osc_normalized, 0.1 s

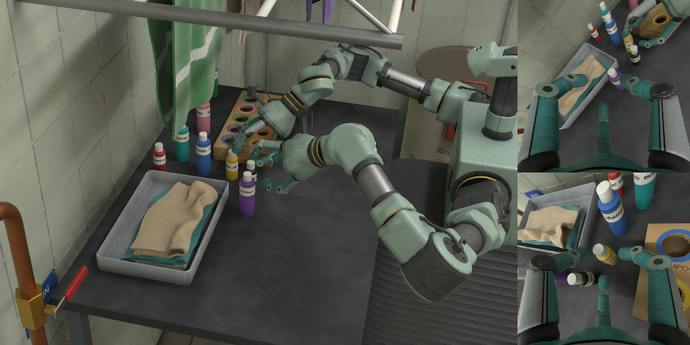R 594 85 72, 62 45 -65, -16 -73 -66, 53, tips 0 -35 146, 29 16 146, -30 17 146. L 492 265 170, 74 -36 -57, -43 -90 0, 54, tips 0 35 147, 30 -17 146, -30 -18 147. Base. Camera 225 1485 1027, 19 -80 -57, -97 -25 3

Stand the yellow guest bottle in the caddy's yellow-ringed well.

[0.017, 0.007, -0.017, 0.000, 0.000, 0.000, 0.22, 0.000, 0.000, 0.000, 0.000, 0.000, 0.000, 0.000, 0.000, 0.000, 0.000, 0.000, 0.000, 0.000, 0.000, 0.000, 0.24, 0.000, 0.000, 0.000, 0.000, 0.000, 0.000, 0.000, 0.000, 0.000, 0.000, 0.000, 0.000]
